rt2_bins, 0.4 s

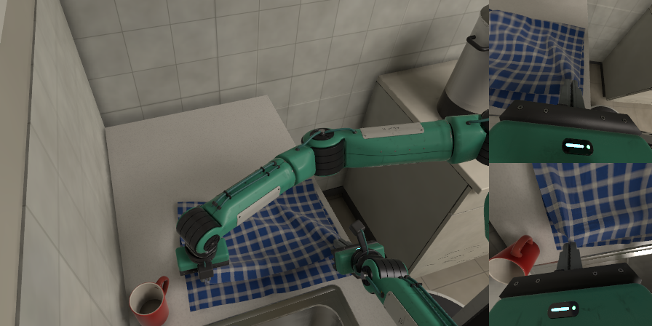R 790 -252 85, 1 -1 -100, -100 5 -1, 2. L 441 -229 88, -4 -75 -66, -100 6 -1, 3. Camera 835 175 973, -21 -63 -75, -95 31 1

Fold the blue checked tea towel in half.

0 129 144 105 128 128 125 253 129 147 105 128 129 125 242
